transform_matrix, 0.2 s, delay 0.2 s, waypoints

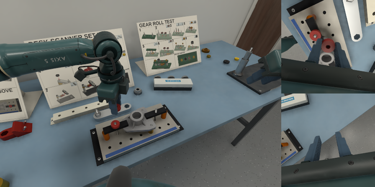R 400 -406 235, 49 -7 -87, -14 -99 0, 34. L 434 33 137, 0 2 -100, 95 -31 -1, 28. Base. Camera 112 -10 483, 73 -9 -67, -12 -99 0
right matrix: 0.858 -0.142 0.493 0.400 -0.123 -0.990 -0.071 -0.406 0.498 0.001 -0.867 0.235; gripper: 0.034
left matrix: 0.305 0.952 -0.001 0.434 0.952 -0.305 0.016 0.033 0.015 -0.006 -1.000 0.137; gripper: 0.028
base: 0.000 0.000 0.000

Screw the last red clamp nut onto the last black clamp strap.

right matrix: 0.858 -0.141 0.494 0.400 -0.122 -0.990 -0.070 -0.406 0.499 0.000 -0.867 0.235
left matrix: 0.313 0.950 0.005 0.439 0.950 -0.313 0.009 -0.017 0.010 0.002 -1.000 0.137; gripper: 0.000
